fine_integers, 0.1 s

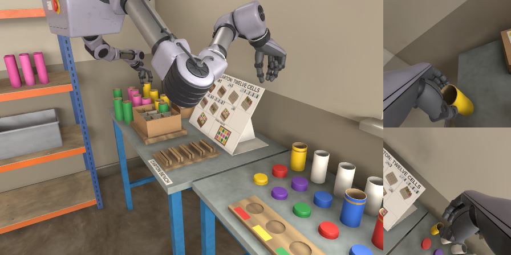R 438 -381 1133, 1 1 -100, 100 -1 1, 21, tips 15 29 124, 22 65 125, 5 65 125, -11 40 66, -27 37 60. L 521 628 905, 0 0 -100, -94 -35 0, 44, tips 15 -16 124, 23 -76 126, 5 -75 125, -12 -41 57, -27 -38 53. Base. Camera -318 -987 1374, 54 74 -40, 80 -60 -4
43784,-38086,113337,-22279,-22137,-131,2085,1469,2890,12394,2205,6489,12543,500,6461,12484,-1129,3989,6596,-2701,3748,5959,52064,62794,90489,25780,-17945,32,4389,1506,-1634,12420,2308,-7585,12578,500,-7461,12532,-1158,-4109,5716,-2734,-3843,5314,0,0,0

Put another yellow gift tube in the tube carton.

43789,-38062,113334,-22280,-22136,-133,2075,1468,2896,12395,2201,6466,12458,500,6460,12469,-1135,3988,6606,-2724,3812,5909,51969,62829,94189,25769,-17945,17,2889,1589,-2765,12276,2215,-6936,12500,500,-6899,12403,-1146,-4128,5676,-2734,-3943,5114,-10,-18,1
